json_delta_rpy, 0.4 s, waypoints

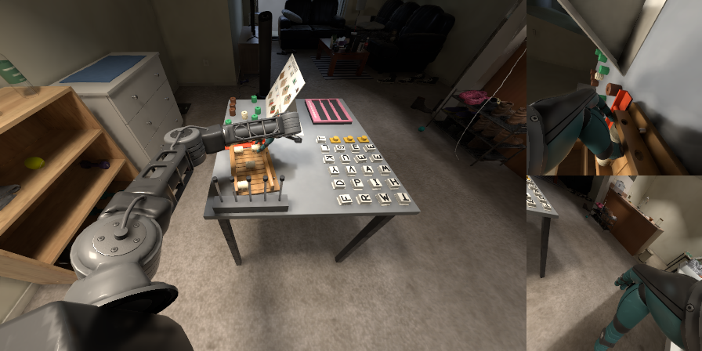R 433 -365 162, 0 0 -100, 100 0 0, 96, tips 15 -12 123, 21 106 124, 4 106 125, -13 107 122. L 461 645 42, -56 17 -81, -29 -96 0, 28, tips 14 -17 124, 15 -77 125, 6 -43 70, -10 -40 62. Base. Head 63 49. Camera 195 70 558, 30 59 -75, 89 -45 0

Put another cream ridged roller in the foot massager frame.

{"left": {"position": {"x": 1.0, "y": 0.1, "z": 3.6}, "grip": 0.30, "thumb": {"thumb_x": 0.3, "thumb_y": 0.5, "thumb_z": 0.0}, "index": {"index_x": 0.0, "index_y": 1.1, "index_z": 0.0}, "middle": {"middle_x": 0.0, "middle_y": -1.2, "middle_z": 4.0}, "ring": {"ring_x": 0.0, "ring_y": -0.3, "ring_z": 3.4}}, "head": {"pan": -0.1, "tilt": 0.0}}
